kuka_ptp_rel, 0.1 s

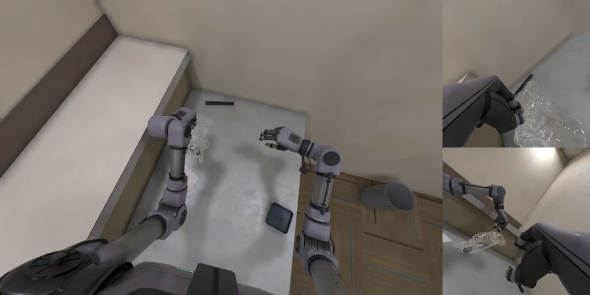R joints 13 16 107 84 -77 -55, 507 -123 222, 20 61 -77, 24 73 64, 32, tips 15 23 124, 23 70 126, 5 70 125, -11 40 66, -27 38 59. L joints 13 -7 115 2 -84 -12, 535 216 192, 12 -2 -99, -97 20 -12, 0, tips 15 -36 124, 21 -49 125, 5 -46 125, -12 -43 56, -28 -40 51. Torso joints 483. Base. Camera 215 11 810, 35 8 -93, 21 -98 0

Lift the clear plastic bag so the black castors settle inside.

R: GRIP(31.9)
L: PTP_REL {A1 1.01, A2 -0.07, A3 -3.64, A4 -0.34, A5 3.42, A6 0.23}
